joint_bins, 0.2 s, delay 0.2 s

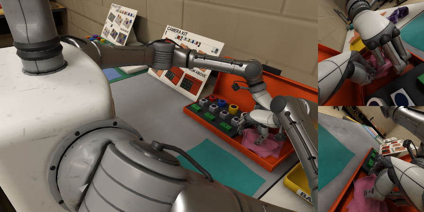R joints 51 39 -46 99 87 -63 -42, 642 -51 39, 12 16 -98, -7 99 15, 44, tips 14 21 134, 25 81 135, 7 81 135, -11 44 71. L joints 74 25 -67 67 99 -57 -39, 725 -39 34, 0 0 -100, -6 100 0, 0, tips 18 -48 133, 29 -59 137, 5 -38 127, -11 -47 60. Torso joints 622. Base. Camera 32 -382 585, 45 70 -56, 84 -54 0

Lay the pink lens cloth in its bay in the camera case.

126 129 129 129 128 130 127 108 128 128 128 128 128 128 128 128 128 128 128 128 128 128 128 128 128 128 128 1 128 128 128 128 128 128 128 128 128 128 128 128 128 128 128 128
